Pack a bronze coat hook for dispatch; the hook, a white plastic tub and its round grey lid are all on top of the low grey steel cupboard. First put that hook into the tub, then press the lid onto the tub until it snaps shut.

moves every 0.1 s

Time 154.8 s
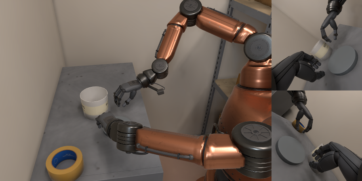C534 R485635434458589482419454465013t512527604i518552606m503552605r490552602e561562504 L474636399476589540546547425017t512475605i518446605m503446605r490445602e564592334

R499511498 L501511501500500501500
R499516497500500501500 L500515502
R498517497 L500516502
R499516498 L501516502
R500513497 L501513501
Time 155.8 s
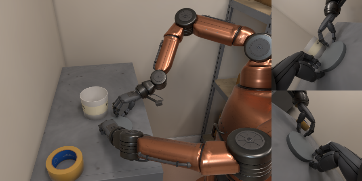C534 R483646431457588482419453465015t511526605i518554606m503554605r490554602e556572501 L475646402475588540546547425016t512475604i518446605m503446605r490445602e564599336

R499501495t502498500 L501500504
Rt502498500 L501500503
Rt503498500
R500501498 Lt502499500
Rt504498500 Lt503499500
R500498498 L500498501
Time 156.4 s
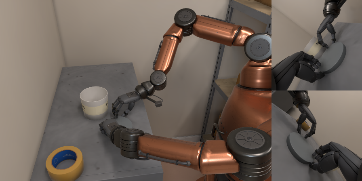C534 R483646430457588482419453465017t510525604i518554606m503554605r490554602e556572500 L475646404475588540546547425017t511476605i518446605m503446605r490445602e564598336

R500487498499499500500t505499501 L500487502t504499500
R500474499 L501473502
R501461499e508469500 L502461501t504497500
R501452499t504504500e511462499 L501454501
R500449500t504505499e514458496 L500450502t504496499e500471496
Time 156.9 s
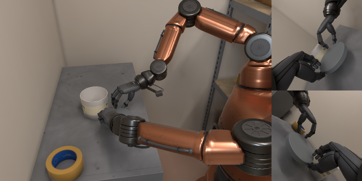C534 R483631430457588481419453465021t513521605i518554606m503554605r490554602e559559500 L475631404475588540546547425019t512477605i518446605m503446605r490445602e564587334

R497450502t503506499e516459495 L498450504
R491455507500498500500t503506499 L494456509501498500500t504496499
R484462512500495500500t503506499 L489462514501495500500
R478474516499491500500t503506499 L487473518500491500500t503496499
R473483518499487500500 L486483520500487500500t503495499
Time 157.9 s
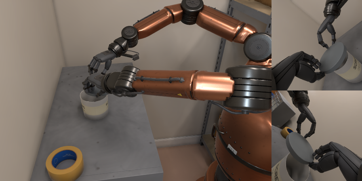C534 R462609446464588469434453442017t512524605i518554606m503554605r490554602e560561503 L463609418465589530567546442018t512476604i518446605m503446605r490445602e559562353

R479504515500493500500 L485502519501493501500
R483507511500495500500t505505499 L487505517501495501500
R487507508 L490506514500496500500
R494504503499498500500 L495503509500498500500
R499500499
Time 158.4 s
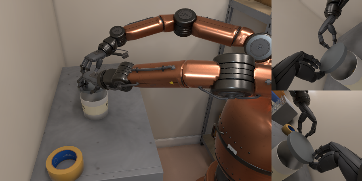C534 R452612454468588466440453435017t512525605i518554606m503554605r490554602e554572497 L456612426461588526573547450017t512475604i518446605m503446605r490445602e557563366

hold
hold
Rt505505499 Lt505495500
hold
Rt506505499
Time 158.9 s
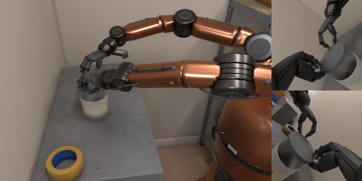C534 R452612454468588465440453435017t512525605i518554606m503554605r490554602e554572497 L456612426461588526573547450017t512476605i518446605m503446605r490445602e557563366

hold
Lt505495499
R502500497500500501500 L501500503
R505505497500500505500 L504507503501500504500
R507510497500500508500 L507513503501500509500t505495498
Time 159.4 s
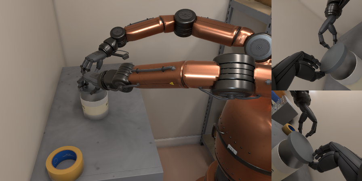C534 R453613454465587466442451435017t513525605i518554606m503554605r490554602e555572499 L456613426459587526572549450017t512476605i518446605m503446605r490445602e557563365

R508513497500500509500 L508514502501501510500
R508511497500500508500 L507513502501501508500
R505509496499499505500t505505498 L505511503501500505500
R502506497499499502500 L502508503t505495499
R500505497 L500506503
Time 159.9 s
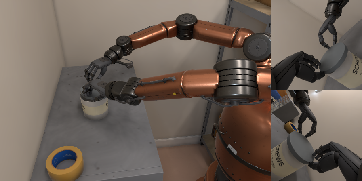C534 R455619454456583466448445435017t513524604i518554606m503554605r490554602e558579505 L459619426449582527565557450017t512476604i518446605m503446605r490445602e557566362

R500503496 L499504502
R498501496 L497502502
R496500496 L495500502
R495500496 L495499502
R495499495500500499500t504505500 L495500501500500499500
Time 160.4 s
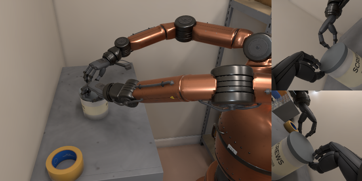C534 R453620453455583466447445435017t513524604i518554606m503554605r490554602e557580504 L456621426449582527565557450017t512475604i518446605m503446605r490445602e556569362

R496500495500500497500 L495501501500500497500
R497502496500499495500 L496502502501500495500
R498503496501499493500 L497503502502500494500
R499503496501500493500 L499504502502500493500
R499502496500500495500t505507499 L500504502501500494500
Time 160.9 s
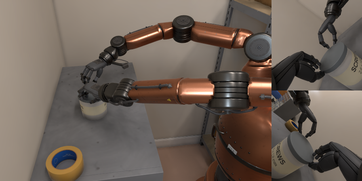C534 R451622453464587468443452434018t513524605i518554606m503554605r490554602e554579498 L455623425457586528570551451016t513475604i518446605m503446605r490445602e555573363

R500503497500500496500 L500503503501500496500t505495500
R501505497 L500505503
R501506496 L501507502
R501508496t505504499 L501508503t506495499
R501509496t505503499 L500509504
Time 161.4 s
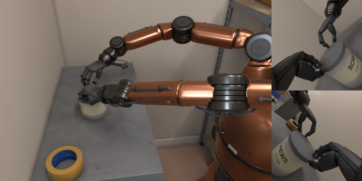C534 R451624453466588468441454434015t512527604i518554606m503554605r490554602e553579496 L455624425460587529572549451014t513473604i518446605m503446605r490445602e555575364

R500510496 L499509504t506498499
R500511496t505502499 L499509504t506499500
Rt505501499
Rt505500500m500498500 L499509504t506500500
Ri499498499
Rt505499500 Lt506501500
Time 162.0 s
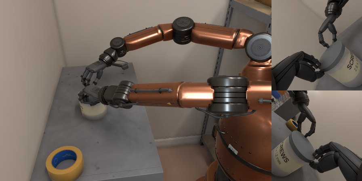C534 R451624453465588467441452435015t512527604i518555605m503555605r490554602e553580496 L455625425459586529572550452015t513473604i518446605m504446605r490445602e555576364

R500509496t506499500 L500508503t505507501i500493500m500494501r500494500
R501503498500499499500t504499501m501499501 L501503501500500499500t506520500i500480499m500482501r500487500
R502497501500500500500t502504500i500497499m500499500 L502496499500500500500t504522500i500479499m500479501
R501492504t501510497i500494498m500497499 L503489497t502520499i500489500m500482500r500489500
R503489505t499511497i500494499 L504484493t496506499i500499500m500496499
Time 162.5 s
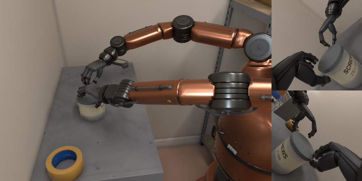C534 R451622454465588467441452435007t514532602i517550604m503553604r490554602e554578498 L456623424459586529572550452058t518497604i518427605m503424605r489431602e556573362

R510492504499501499500t498495501i501503501m500501500 L506482492t495498500m500503500
R517497502498502498500m500502501 L508479492
R522500499498503498500 L515475490
R524500495499503498500 L522473487t499498500
R521501490500503499500 L530476482m500501500
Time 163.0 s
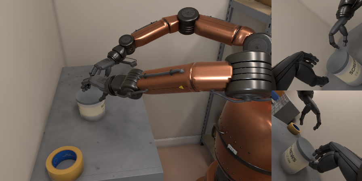C534 R462621453466588467437453438016t512525604i518554605m503554605r490554602e560572507 L464610418459586529572551452051t513493604i518429605m503429605r489429602e560558355

R516504488500503500500 L535480479
R511505488500503500500 L534485480
R507504490500503500500 L530489483
L525492486
R501501498 L519493489
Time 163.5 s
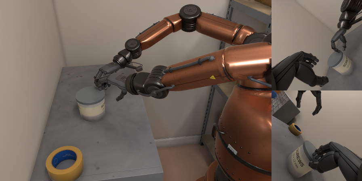C534 R466623448465588469434453441017t512525604i518554605m503554605r490554602e562570509 L479604409458586529572550452050t513492604i518429605m503429605r489429602e572541344

L510496495
L503499499
hold
hold
L501499500
R498501498
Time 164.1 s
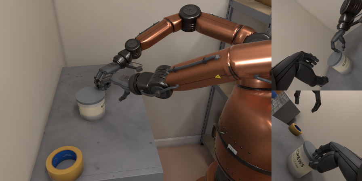C534 R466624448465588469434453441017t512525604i518554605m503554605r490554602e562570509 L481603408459586529572550452050t513492604i518429605m503429605r489429602e574540343

R496502496
R497502497
R498501499
R496501496
R491501492
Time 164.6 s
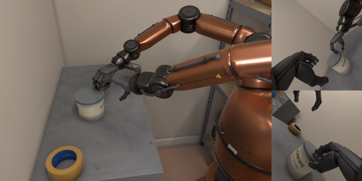C534 R464624447465588469434453441017t512525604i518554605m503554605r490554602e561571507 L482603408459586529572550452050t513492604i518429605m503429605r489429602e574540343

R486501487
R482501483
R481501482
R480501482m500500501
R481501483
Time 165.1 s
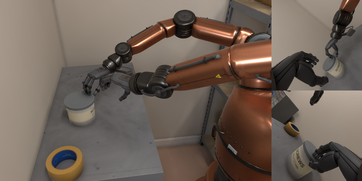C534 R454624438465588469434453441017t512525604i518554605m503554605r490554602e553573496 L481603408459586529572550452050t513492604i518429605m503429605r489429602e574540343

R484501485
R488501488
R491501491
R494501495
hold
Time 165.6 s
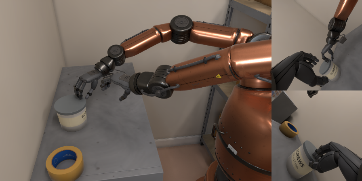C534 R448624433465588469434453441017t512525604i518554605m503554605r490554602e549576487 L481603408459586529572550452050t513492604i518429605m503429605r489429602e574540343

hold
hold
R502495502t500487500i500512500m500513500r500513500
R504488504t500483500i500516500m500518499r500514500
R509477509m500516499
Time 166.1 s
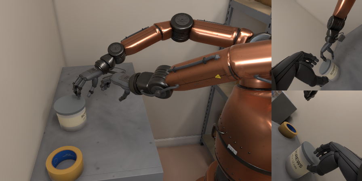C534 R449621434465588469434453441041t512513604i518566605m503567605r490566603e549574488 L481603408459586529572550452050t513492604i518429605m503429605r489429602e574540343

R516470514m500507499r500508499
R523470521m500501500
R528474525
R528478525r500501500
R525482522
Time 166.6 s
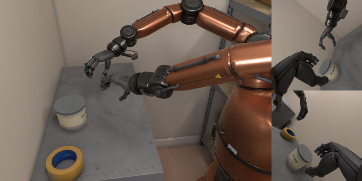C534 R462607445464588469434453442050t512508604i518570605m503571605r490571602e560559502 L481603408459586529572550452050t513492604i518429605m503429605r489429602e574540343

R520486517
R515489513
R508494507
hold
R500500500
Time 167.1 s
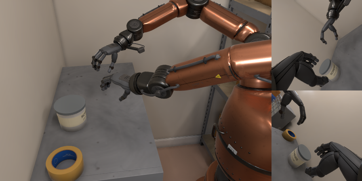C534 R467603450465588469434453441050t512508604i518570605m503571605r490571602e567554508 L481603408459586529572550452050t513492604i518429605m503429605r489429602e574540343

hold
hold
hold
hold
hold
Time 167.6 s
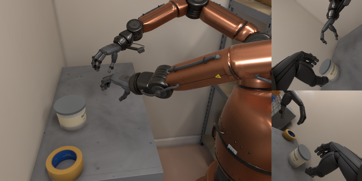C534 R467603450465588469434453441050t512508604i518570605m503571605r490571602e567554508 L481603408459586529572550452050t513492604i518429605m503429605r489429602e574540343

hold
hold
hold
hold
hold
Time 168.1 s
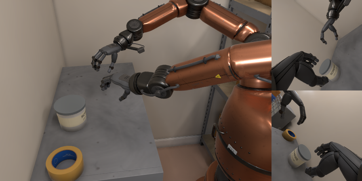C534 R467603450465588469434453441050t512508604i518570605m503571605r490571602e567554508 L481603408459586529572550452050t513492604i518429605m503429605r489429602e574540343

done
